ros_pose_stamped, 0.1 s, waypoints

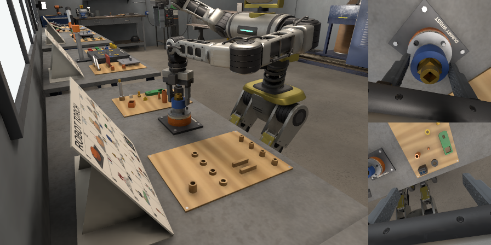R 367 -292 1141, 0 0 -100, -17 -99 0, 110. L 421 -2 881, 0 0 -100, -53 85 0, 66. Base. Camera 814 836 1236, -40 -81 -44, -89 45 -2
right_pose: {position: {x: 0.3675, y: -0.2920, z: 1.1407}, orientation: {x: 0.996, y: -0.085, z: 0.000, w: 0.002}}
right_gripper: {position: 0.1100}
left_pose: {position: {x: 0.4208, y: -0.0022, z: 0.8813}, orientation: {x: 0.275, y: -0.961, z: 0.000, w: 0.000}}
left_gripper: {position: 0.0664}
base: {forward: 0.0000, left: 0.0000, turn_left: 0.000}

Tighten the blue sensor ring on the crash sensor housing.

right_pose: {position: {x: 0.3679, y: -0.2921, z: 1.1411}, orientation: {x: 0.996, y: -0.085, z: 0.000, w: 0.002}}
left_pose: {position: {x: 0.4208, y: -0.0027, z: 0.8814}, orientation: {x: 0.589, y: -0.808, z: 0.000, w: 0.000}}
base: {forward: -0.0001, left: 0.0000, turn_left: 0.000}
